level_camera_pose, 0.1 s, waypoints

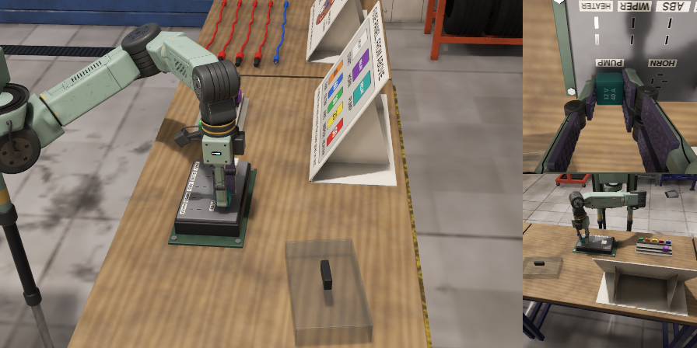R -91 796 1068, 0 100 0, 9 0 100, 27. Base. Camera 1757, -1 58 82, 100 2 0
R477699517500600500509500600027 B500500500

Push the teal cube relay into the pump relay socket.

R477700517500600500509500600019
